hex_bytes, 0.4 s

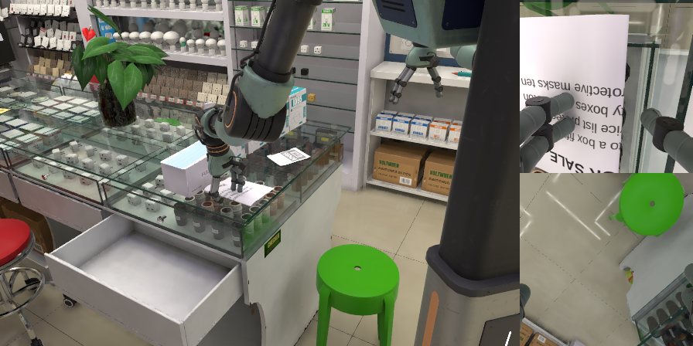R 452 412 1233, 0 100 0, -98 0 -22, 126, tips 0 -75 146, 12 74 147, -12 74 147. L -114 607 1025, 10 99 14, -53 17 -83, 56, tips 0 38 145, 12 -35 147, -12 -35 147. Camera 1425, -2 47 88, 100 5 0

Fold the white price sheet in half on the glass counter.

8008018008008008000008008008008008008008008008007FD84C7EE6517F18008D68007BC80E800800800800800800
